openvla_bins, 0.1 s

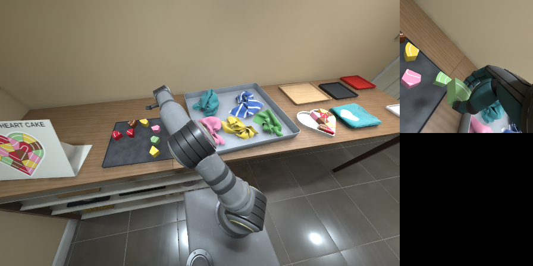R -171 -116 738, 0 61 79, -12 -79 61, 36, tips 13 14 104, 18 63 106, 3 62 106. Base. Head -10 52. Camera 678, 0 -62 -79

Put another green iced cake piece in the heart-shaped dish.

128 128 128 128 128 128 68 128 128 128 128 128 128 128 128 128 128 114 128 128 128
